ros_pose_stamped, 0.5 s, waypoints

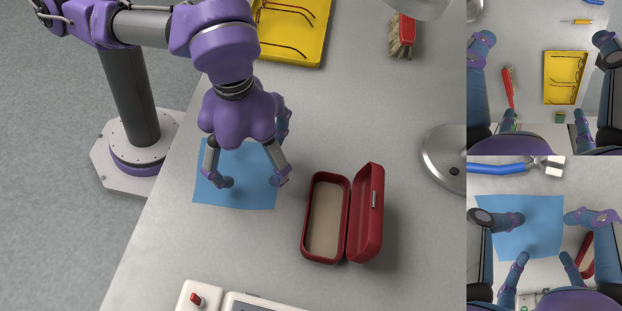R 752 -354 41, 15 9 -98, 95 -29 12, 95, tips 0 -57 179, 57 0 179, 0 57 179, -57 0 179. L 736 -40 298, 0 0 -100, -42 -91 0, 195, tips 0 110 179, 110 0 179, 0 -110 179, -110 0 179. Camera 952 -718 622, -33 49 -81, 83 55 0
right_pose: {position: {x: 0.7522, y: -0.3542, z: 0.0409}, orientation: {x: 0.798, y: 0.596, z: 0.088, w: 0.012}}
right_gripper: {position: 0.0946}
right_thumb: {thumb_x: 0.0000, thumb_y: -0.0571, thumb_z: 0.1786}
right_index: {index_x: 0.0571, index_y: -0.0001, index_z: 0.1789}
right_middle: {middle_x: 0.0000, middle_y: 0.0571, middle_z: 0.1789}
right_ring: {ring_x: -0.0571, ring_y: -0.0001, ring_z: 0.1788}
left_pose: {position: {x: 0.7359, y: -0.0396, z: 0.2976}, orientation: {x: -0.977, y: 0.215, z: 0.000, w: 0.000}}
left_gripper: {position: 0.1954}
left_thumb: {thumb_x: 0.0000, thumb_y: 0.1098, thumb_z: 0.1788}
left_index: {index_x: 0.1099, index_y: 0.0000, index_z: 0.1788}
left_middle: {middle_x: 0.0000, middle_y: -0.1099, middle_z: 0.1788}
left_ring: {ring_x: -0.1099, ring_y: 0.0000, ring_z: 0.1788}

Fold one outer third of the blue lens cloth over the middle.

right_pose: {position: {x: 0.7526, y: -0.3558, z: 0.0234}, orientation: {x: 0.798, y: 0.596, z: 0.087, w: 0.014}}
right_gripper: {position: 0.0950}
right_thumb: {thumb_x: 0.0000, thumb_y: -0.0573, thumb_z: 0.1787}
right_index: {index_x: 0.0569, index_y: -0.0001, index_z: 0.1785}
right_middle: {middle_x: 0.0000, middle_y: 0.0569, middle_z: 0.1785}
right_ring: {ring_x: -0.0576, ring_y: -0.0001, ring_z: 0.1785}
left_pose: {position: {x: 0.7361, y: -0.0398, z: 0.2975}, orientation: {x: -0.977, y: 0.215, z: 0.000, w: 0.000}}
